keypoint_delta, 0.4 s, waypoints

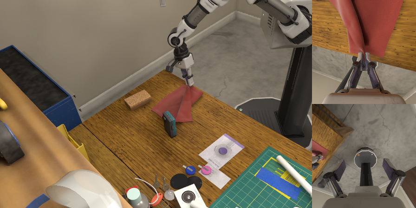R -30 628 1381, 0 100 0, 4 0 100, 96. L 60 860 1038, 19 96 -19, -70 27 67, 4. Camera 915, -7 68 73, 99 11 0

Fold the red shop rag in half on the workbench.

R500500500499500500499501500 L498500502504500496498502502
